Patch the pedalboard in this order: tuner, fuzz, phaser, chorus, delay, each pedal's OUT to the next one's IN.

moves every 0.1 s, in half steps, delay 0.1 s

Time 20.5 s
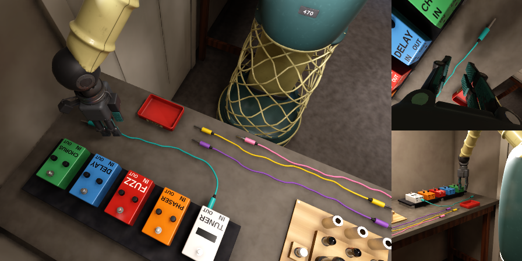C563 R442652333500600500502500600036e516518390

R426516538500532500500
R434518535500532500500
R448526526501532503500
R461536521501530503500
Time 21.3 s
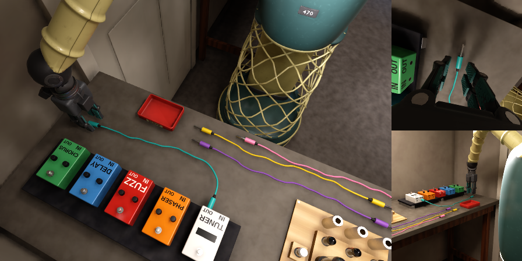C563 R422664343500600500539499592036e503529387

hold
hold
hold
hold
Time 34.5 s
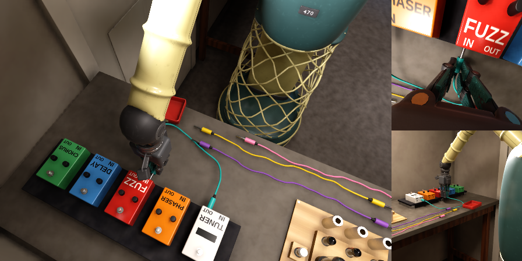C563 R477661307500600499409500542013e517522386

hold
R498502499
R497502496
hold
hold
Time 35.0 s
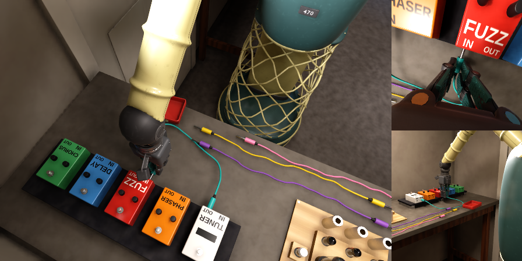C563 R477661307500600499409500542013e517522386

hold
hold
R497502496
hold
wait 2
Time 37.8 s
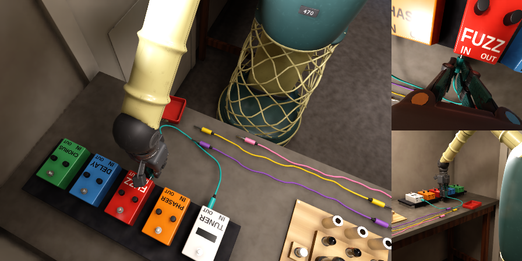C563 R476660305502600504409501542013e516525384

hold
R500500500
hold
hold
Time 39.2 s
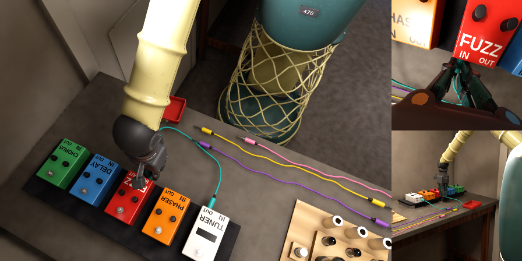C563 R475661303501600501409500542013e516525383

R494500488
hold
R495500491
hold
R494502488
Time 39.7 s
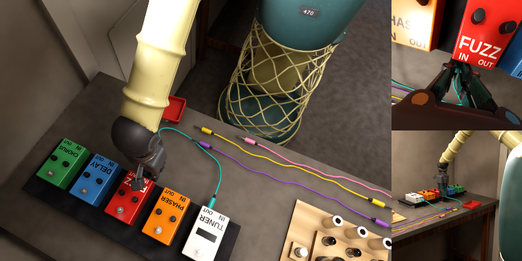C563 R475661302501600502409500542013e516526383

hold
R496502489
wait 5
R496500494
R499500497497500501515
hold
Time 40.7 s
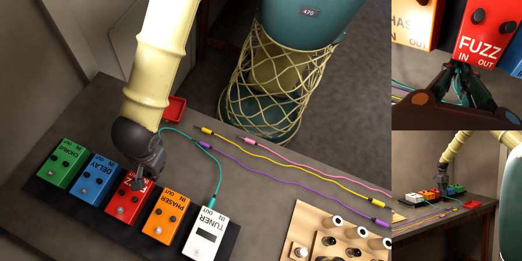C563 R475661302501600502409500542013e516526383

hold
hold
hold
hold
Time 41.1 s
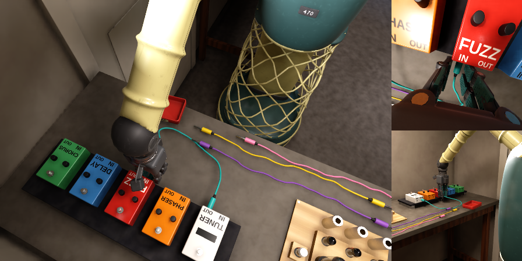C563 R474661302501600501409500542029e516526383

R501498503
R501492503
R503482504500500500505
R506472510
R509468513
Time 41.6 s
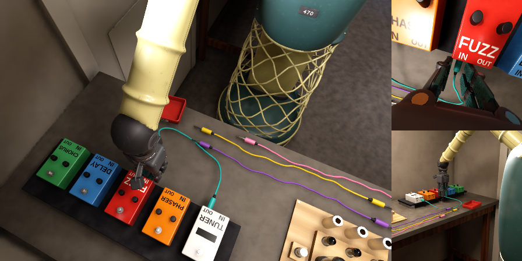C563 R474659302501600501409500542030e516524384

R506478510500500500497
R501492503
hold
hold
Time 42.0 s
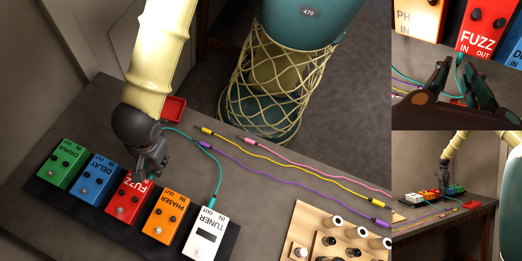C563 R476654304501600500409500542031e517521387

hold
R502498501
hold
hold
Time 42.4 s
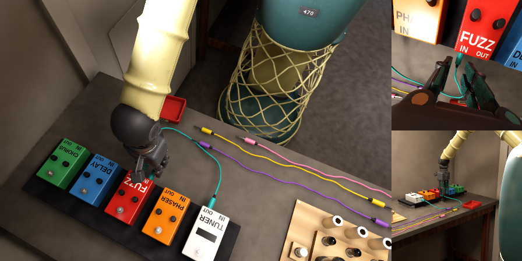C563 R476654304501600501409501542031e517521387

R508496506500508500500
R518492513500516500504
R526488519499524502500
R530488526499532502500
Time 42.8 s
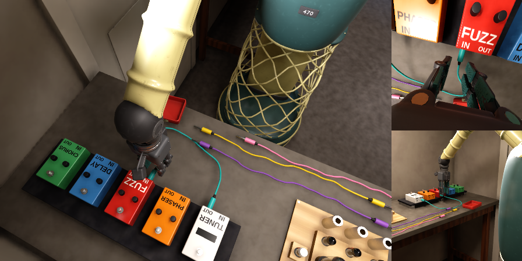C563 R478654306501600500413501550035e519519387

R532492526500534500497
R531494524500534500500
R531498519500534500500
R533500518500534500500
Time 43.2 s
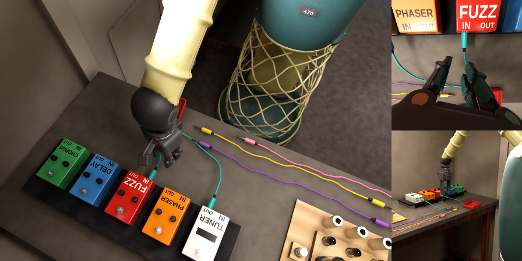C563 R485652311500600500429500570031e529515389

R536502517500534500500
R539502516500534500500
R539502516503534499500
R537502516503532499500
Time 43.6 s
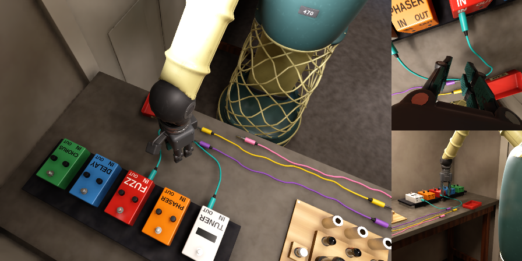C563 R493653315500600499449500586031e539512388

R538504514500532500500
R537506511500534500500e538496500
R537508511500534500500e521494503
R537508511500534500500e512492508
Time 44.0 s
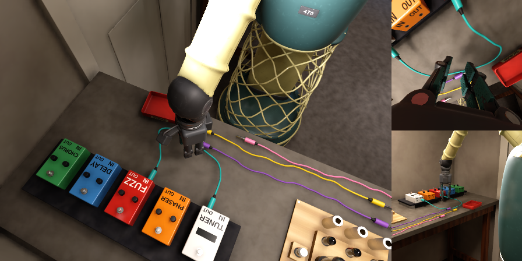C563 R501654318500600500473500596031e549512388

R536508513500534500500e507492508
R532508511500534500500e505494507
R531510510500534500500e505496504
R528514511501534498500e503498504
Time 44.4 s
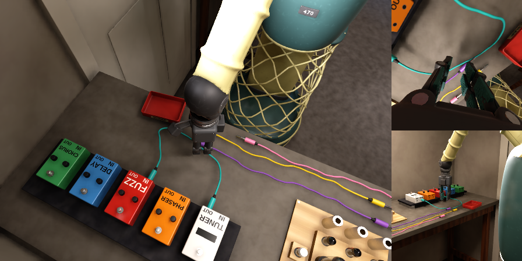C563 R508656320499600500499500600031e551510390

R523514511501532498500e499498502
R520516514500532500500e497498501
R515520514500534500500e496500500
R511524514500534500500
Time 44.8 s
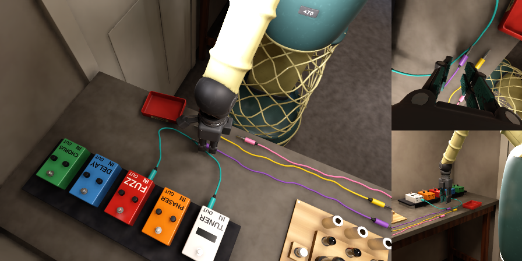C563 R513659323500600500524500597031e551509390

R507524512500526500500e500508491
R505520507500516500500
R501510503500508500500
hold
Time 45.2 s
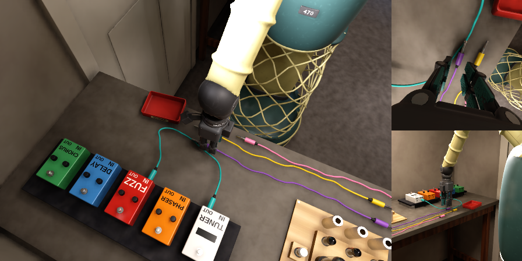C563 R514664325500600500541500591031e551511388

hold
hold
R500500500
hold
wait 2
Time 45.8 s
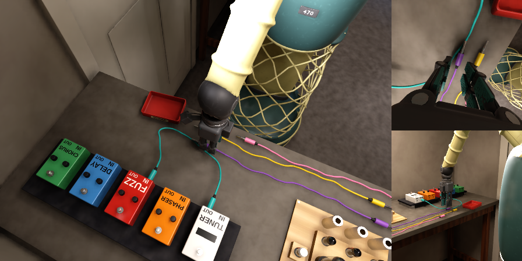C563 R514664325500600500541500591031e552511388

R503500499500500500503
R507500499
R512500499500502500497
R512500497500502500492e499498502
R511500496
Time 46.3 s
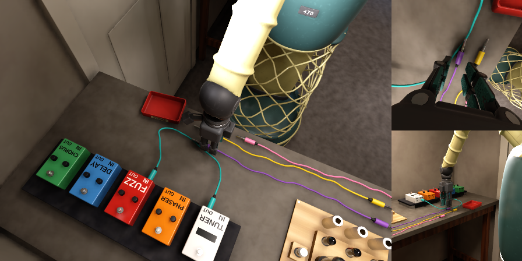C563 R515664325500600500542500591031e553511388

R511502496e493498501
R511502496
R511500496e493500501
R512502494500500500497
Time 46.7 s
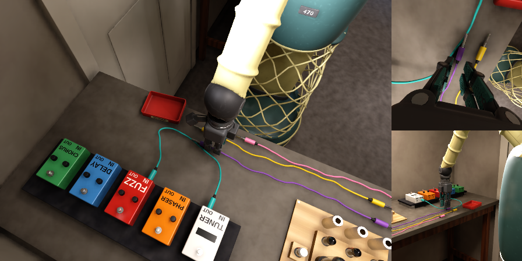C563 R518665324500600500542500591026e552511388

R511504496
R511506496
R509506495
R507508495
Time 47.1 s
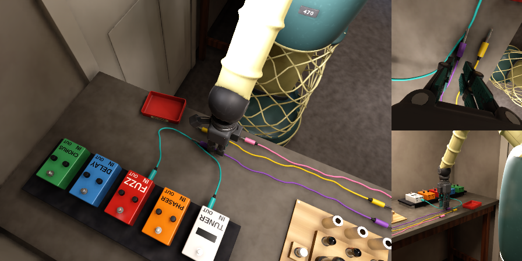C563 R520665323500600500542500591023e552512388

R508508497500502500500
R507510499500502500503
R504510500500500500503
R503510499500500500495
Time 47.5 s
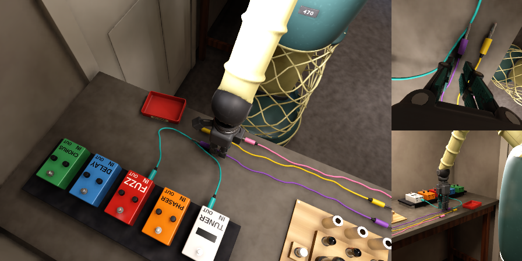C563 R522667322500600500543500590026e553513386

R503510499
R503510499
R503510499
R500512500
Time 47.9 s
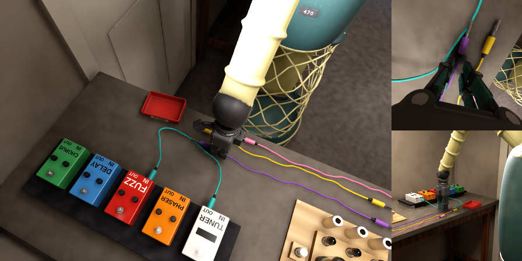C563 R522670322500600501543500590021e553514385

R500512500
R497506501
R494502504500500500503
R490500506
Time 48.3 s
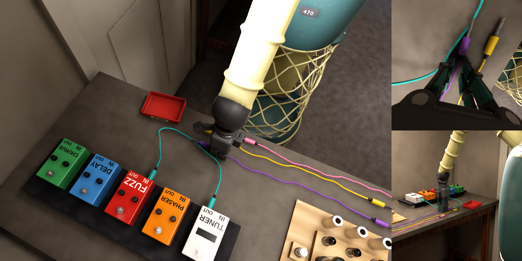C563 R522672322500600501543500590021e552516384

R490500506
R489500504
R489500504
R491500505
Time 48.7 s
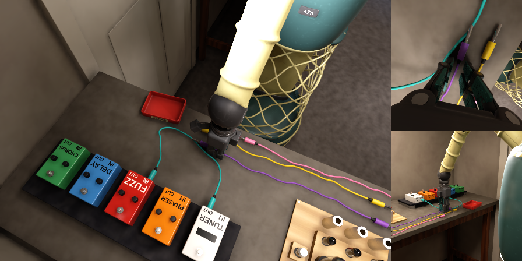C563 R520672323500600501543500590024e550515384

R490500506
R490500506
R489500504
R489500504
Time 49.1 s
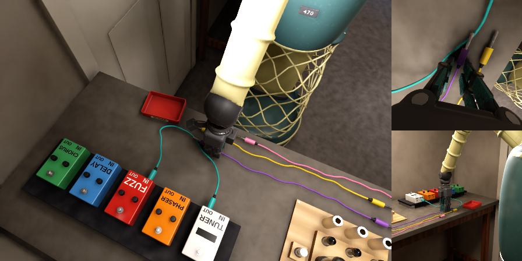C563 R518672324500600501543500590024e549515384

R488500506
R488498506
R489498504
R492498503
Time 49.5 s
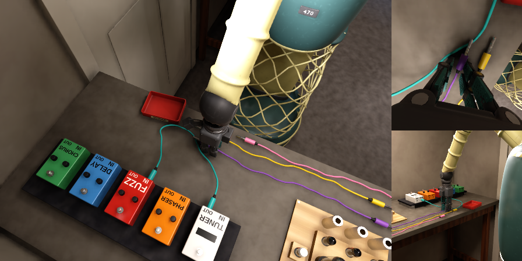C563 R515672325500600500543500590024e547515385

R495500502
hold
hold
hold
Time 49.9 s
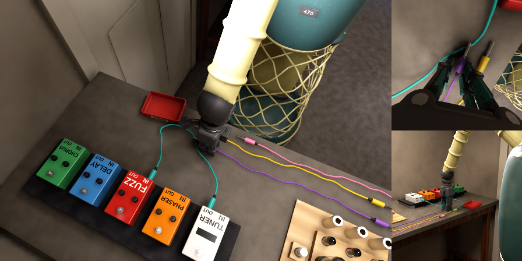C563 R514672326500600501543500590024e546515385

R501498503500504500476
R500498504500506500500
R500498504500504500500
hold
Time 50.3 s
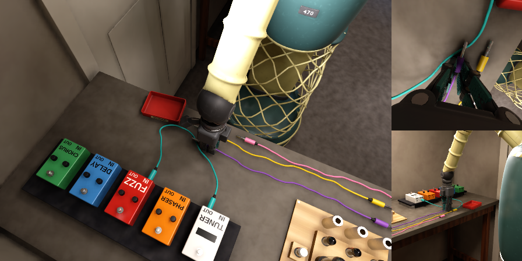C563 R514672326500600501545500589013e546515385

hold
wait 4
R499488502
R496472503500496500500e493482519
R487460505500488500500
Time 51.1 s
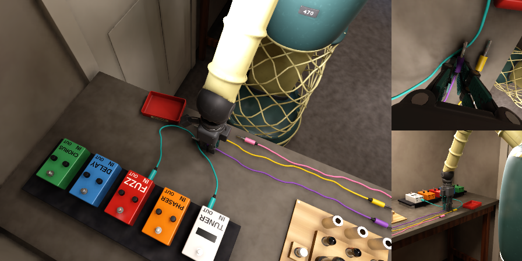C563 R514671326500600501545500589013e547514386

R477456507500480500500
R464462509500476500500
R455470510500474500500
R450476507499472497500
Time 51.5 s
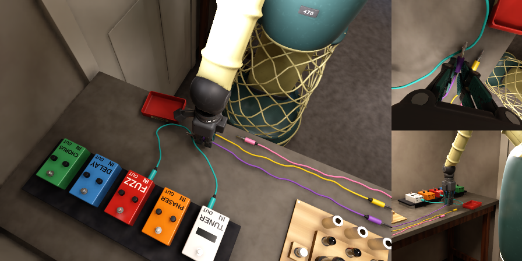C563 R509662328500600500533500594013e542509392

R450482507499470497500
R448486506500470500500
R447486503500470500500
R452488499500468500500
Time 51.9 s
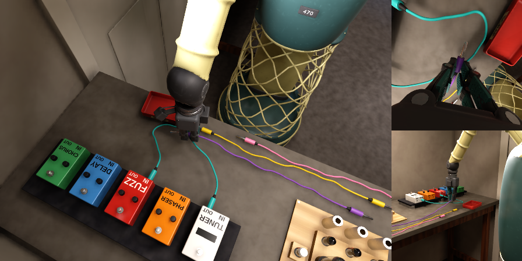C563 R498658329501600500511500599013e529506397

R456492499500468500500
R464498496500468500500
R470500492500468500500
R472500489500468500500
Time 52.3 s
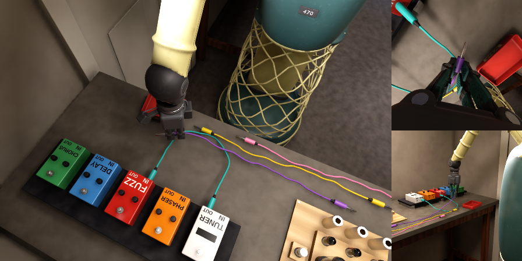C563 R488656329502600500487500599013e518507400

R469498490501468498500
R469500490501468498500
R469500490500468500500
R473500487500468500500
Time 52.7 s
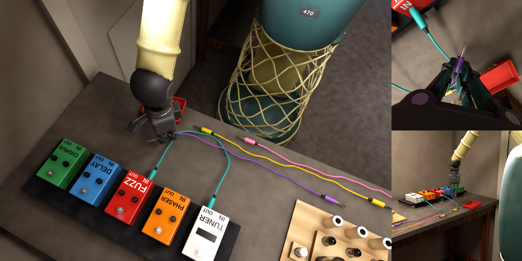C563 R481656327503600501463500593013e509510402

R475498483500468500500
R473500482500468500500
R473504482500468500500e457522506
R482504482500468500500
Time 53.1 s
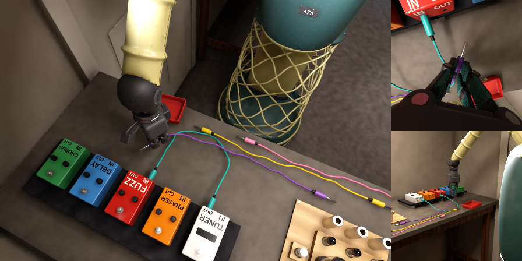C563 R475656324502600502441500581013e501514403

R489502481498468499500
R491502478498468499500
R493506479500468500500
R489512477500468500500
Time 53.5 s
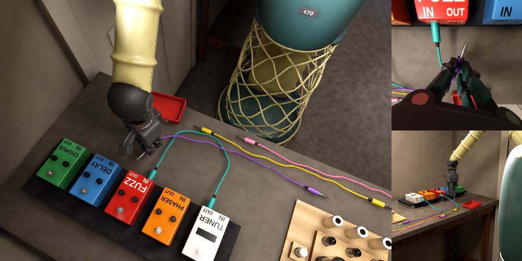C563 R472657319503600502423501564013e494519403

R491516478500470500500
R493514483500476500500
R497508488499482502500
hold
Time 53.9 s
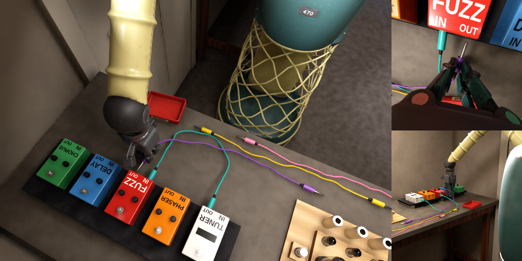C563 R469660315502600503411500546013e489524401

hold
R500498500
hold
hold
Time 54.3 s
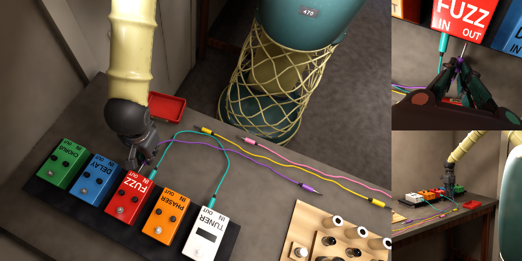C563 R469661314501600503409500543013e489524400

hold
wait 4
R503498499
R504496497501498498500
R502498496
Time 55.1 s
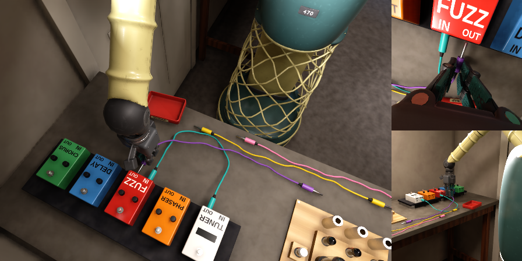C563 R469661314501600503410500543013e489524400

R499500497500500500500
R498500495
R498498495
R500498496
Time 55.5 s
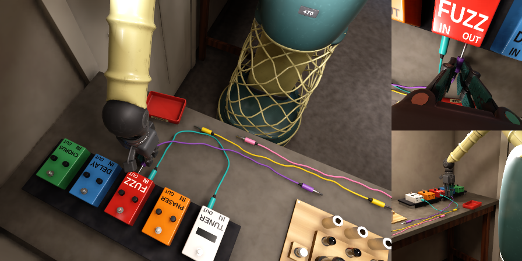C563 R469661313502600503409500542013e489525400

R499498493
R500498491
R498496490
R499496493
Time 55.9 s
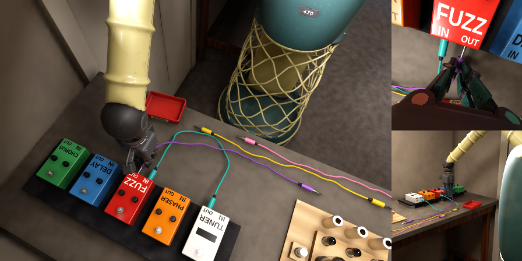C563 R469661312502600504410500543013e489526399

R497498492
R498498490
R500498491
hold
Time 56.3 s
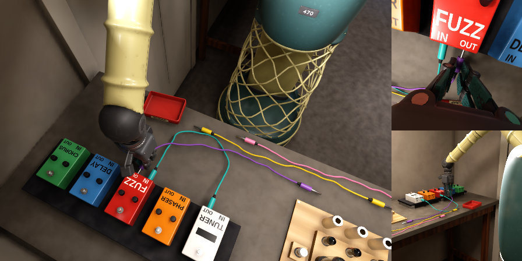C563 R468661311502600504409500543013e489527398

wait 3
R500498496
R499496493
R497496492
R498496490
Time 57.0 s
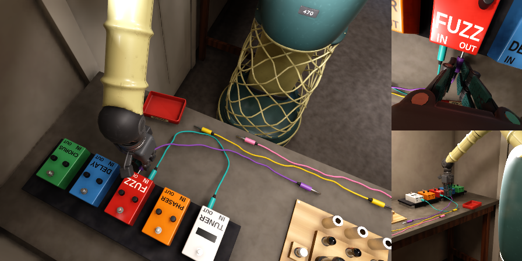C563 R468661310502600504410500543013e489527398

R498498490
R498498490
R497498488
R495498487
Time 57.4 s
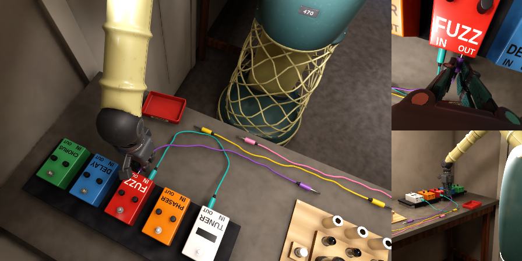C563 R467661309502600504409500542013e489528397

R495498487
R495496487
hold
R496496489
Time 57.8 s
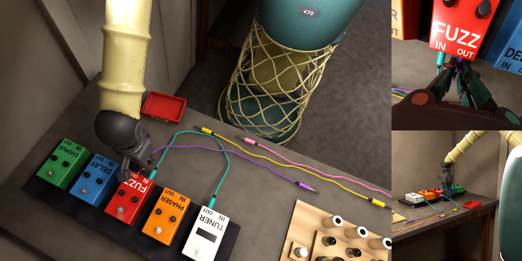C563 R467661308502600504409500542013e488529397

R498496490
R498498490
R498498490
R499498488
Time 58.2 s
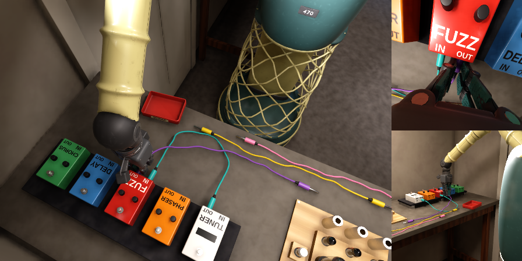C563 R466661307502600504409500542013e488530396

R499498488
R499498488
hold
hold
hold
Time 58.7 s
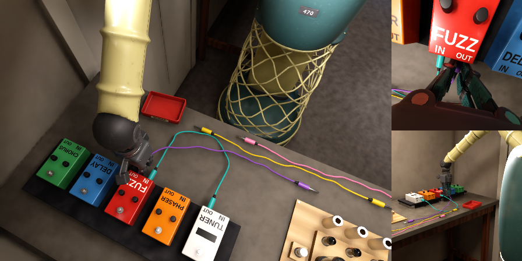C563 R466661306502600504409500543013e489530396

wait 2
R501500494
R502500496497500501515
hold
R503500499
hold
